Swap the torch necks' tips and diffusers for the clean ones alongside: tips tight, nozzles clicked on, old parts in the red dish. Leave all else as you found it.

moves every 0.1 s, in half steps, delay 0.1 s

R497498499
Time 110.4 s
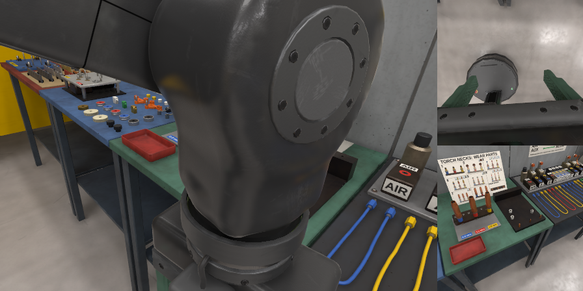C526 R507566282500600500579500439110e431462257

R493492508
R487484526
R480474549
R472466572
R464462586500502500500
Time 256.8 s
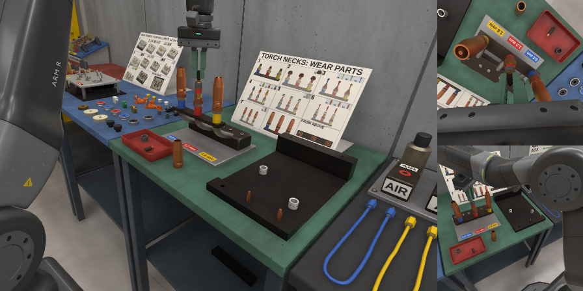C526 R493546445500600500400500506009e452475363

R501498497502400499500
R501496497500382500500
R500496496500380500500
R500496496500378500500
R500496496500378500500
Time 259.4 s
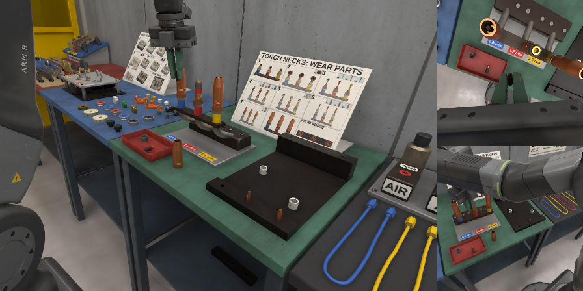C526 R475549438512599511593493463009e440465346

R439578475527546491500
R438576473528544493500
R436574473523534496500
R437572472513520499500
R450562478506510499500
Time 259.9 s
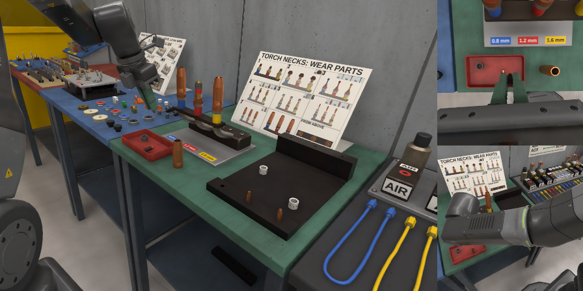C526 R458570432525593525573499431009e432464342

R469548486
R486526492501500502500
R497508495
hold
hold
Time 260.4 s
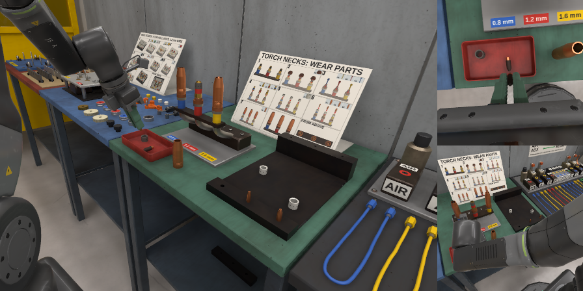C526 R452579430526593526571500429009e430465345

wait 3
R501500502
hold
R502498499
hold
hold
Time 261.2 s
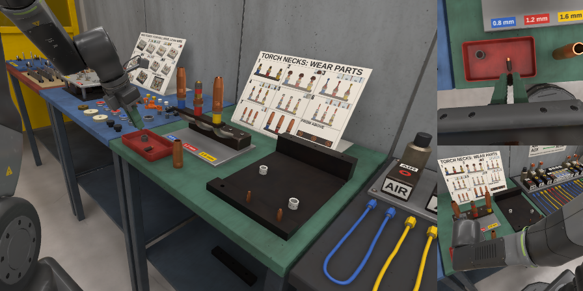C526 R452579430526593526571500429009e430465345

R516510504
R533522513
R541538518
R539546519
R530552515
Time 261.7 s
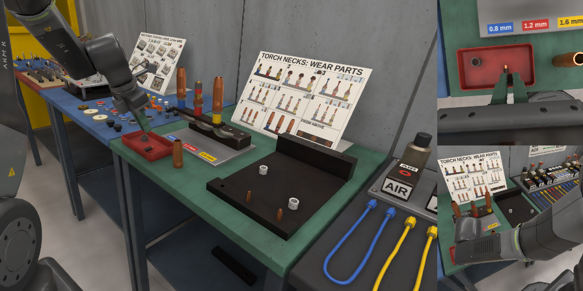C526 R459585433526593526571500429009e433468353

R517550509
R507542505
R503530501500500500514
R502514499500500500509
hold
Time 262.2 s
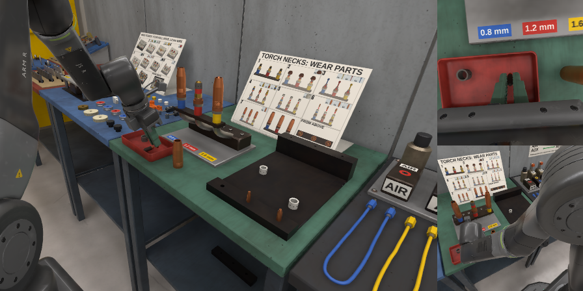C526 R462596436526593526571500429009e434473361

hold
hold
hold
hold
hold
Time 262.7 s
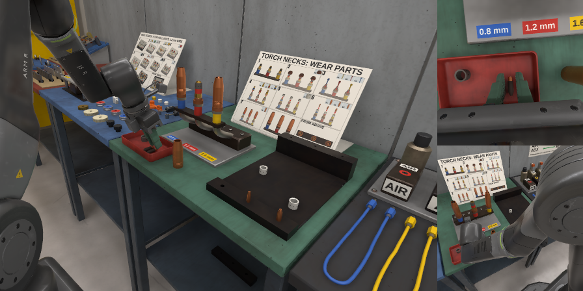C526 R462596436526593526571500429018e434473361

R497474495
R495452491
R500440493
R511440498498500501504
R526428505498500504500
R541414511492500507506
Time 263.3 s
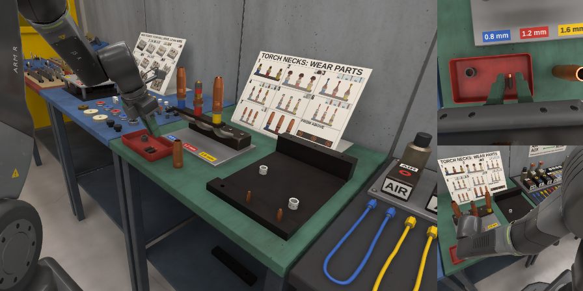C526 R463583435525593525571500430018e435467351

R549408513490500511500
R549408516488500512504
R549408516486502513500
R546408515485502514504
R549412516484500516500
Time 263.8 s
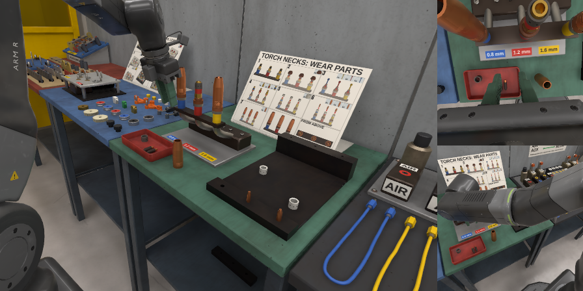C526 R476558439516598516570500429032e441467349

R552420518482500517503
R560442520481500518500
R561470522481500516500
R547506517489500509500
R528530509
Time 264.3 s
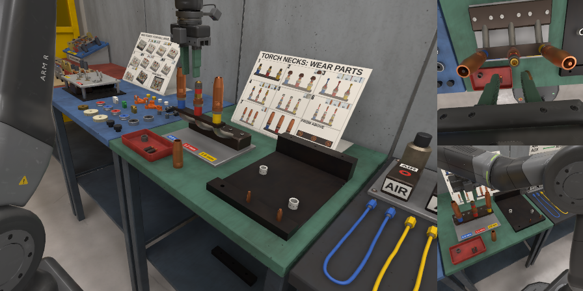C526 R492545445500600500571500429035e451475362

R512538500
R504536500
R499524498
R499508498
hold
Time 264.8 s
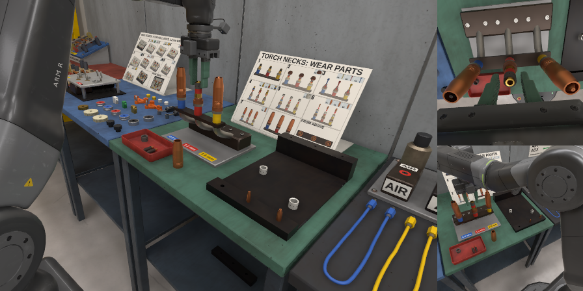C526 R493552446500600500571500429035e452476364

hold
R499498498500500500479
hold
hold
hold
hold
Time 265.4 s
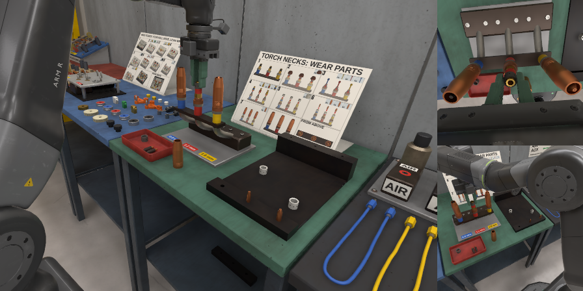C526 R493552446500600500571500429020e452476364

hold
R501496497
R501480497501500502490
R500462496
R489454493
R472458491501500497500
R443480489507500492500
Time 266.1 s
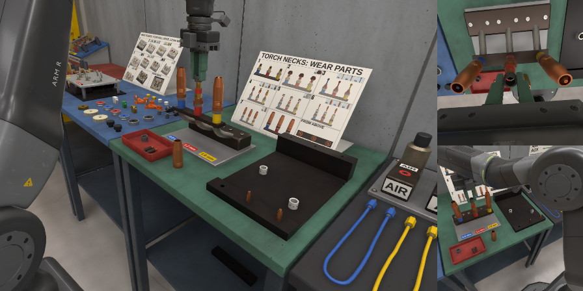C526 R491545445500600500571500429020e450474362

R420508486515500486500
R413538486518500483500
R419558487518500483500
R424570489518500483500
R425570486519500484500
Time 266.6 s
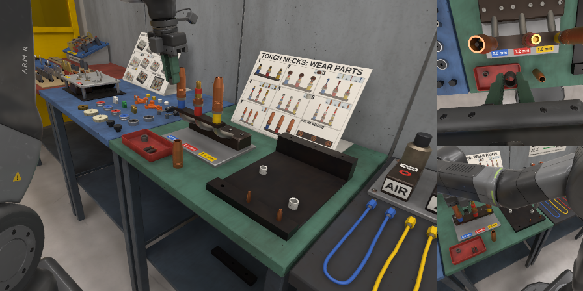C526 R471553443514598513571500429020e438467350

R421568488517500485500
R419566492515498486500
R419568492512498488500
R424566489508500493500
R440556489
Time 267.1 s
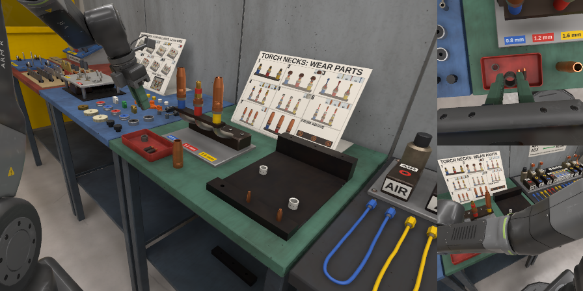C526 R450571441526593525571499429020e428467350

R458542492
R481522495
hold
R501498497
hold
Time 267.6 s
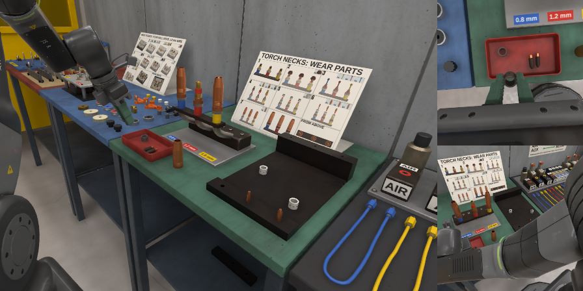C526 R442579440526593526571500429020e426468352

R500502500
R499514510
R498530520
R500546523
R501554522
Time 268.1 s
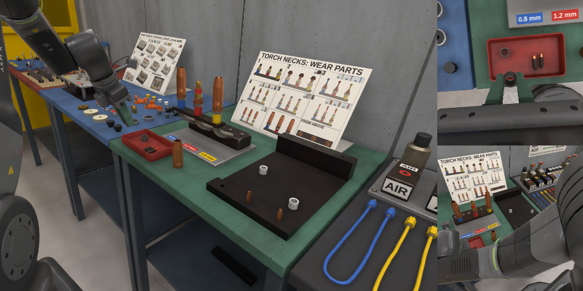C526 R441584443526593526571500429020e425472358

R505554516
R508550509
R509538504
R505526501500500500515
R503514498500500500508
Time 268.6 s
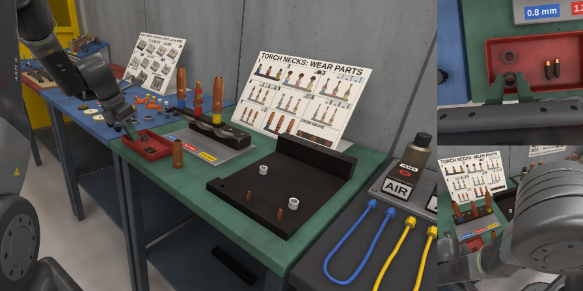C526 R443597447526593526571500429020e424477367

hold
R501498497
hold
hold
hold
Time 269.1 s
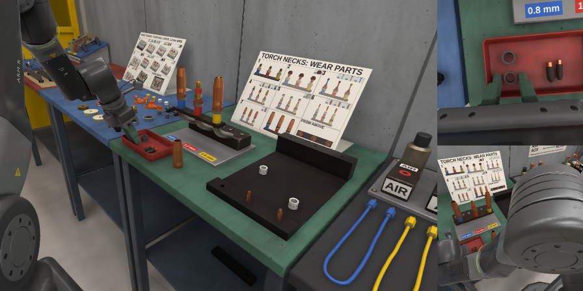C526 R443598447526593526571500429028e424478368

R497474495
R495452491
R500450488
R514462485
R541464476
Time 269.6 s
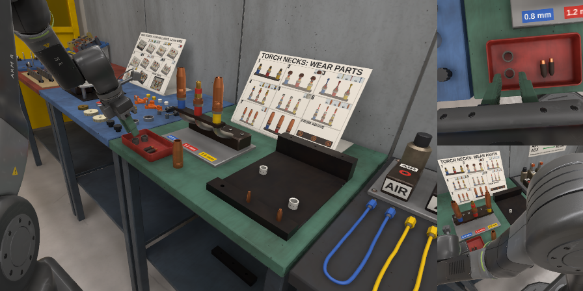C526 R445588444526593526571500429028e425473361

R567460463499500503505
R586462452496500505500
R594464450496500505503
R594468447494500506500
R595468445492500507500
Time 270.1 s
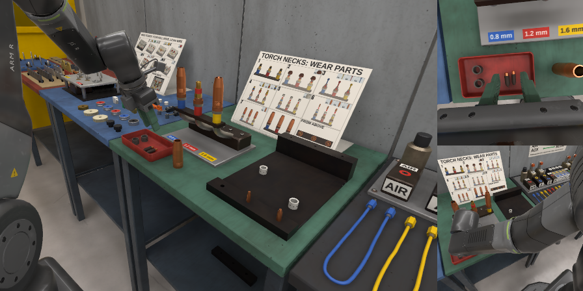C526 R468579431521595523571501430033e436467349

R595472445492500507500
R596476442492502507500
R595482437490502506503
R594486436490500506500
R594492438491500508503
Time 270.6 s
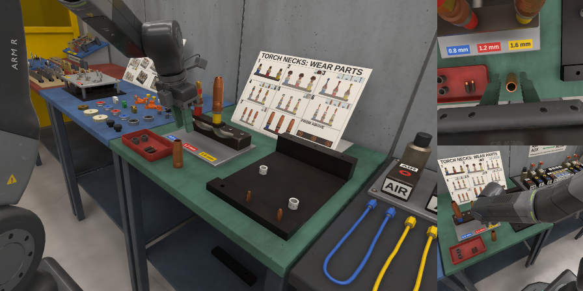C526 R491574417515598516571500429031e445464341

R595500440490500511506
R596512446486500513500
R597520455484502512504
R598530470485502511500
R599536487488500512500
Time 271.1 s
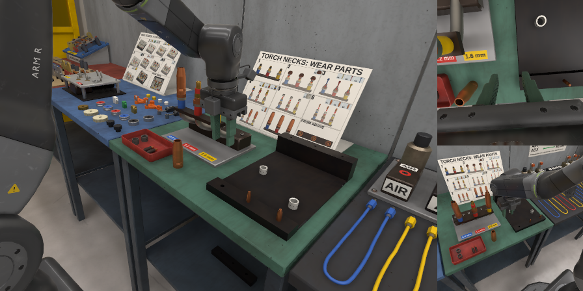C526 R519579404503600504570501429039e460468346

R600538504491500508500
R598534517493500504500
R578528519
R552524514
R525514506
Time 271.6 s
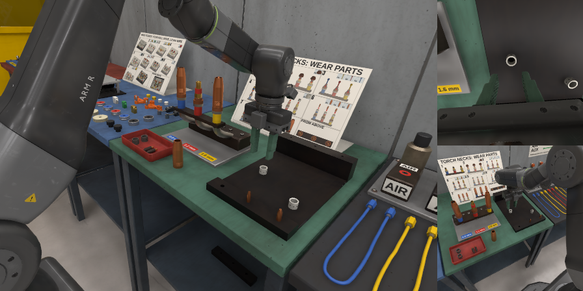C526 R539587407499600499570500429039e477480357

hold
hold
hold
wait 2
R497498499
R496498500
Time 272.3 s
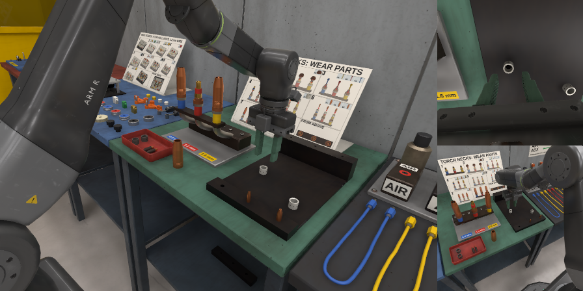C526 R540587407500600500570500429039e478481358

hold
hold
hold
R498514501
R500528504
R500538504
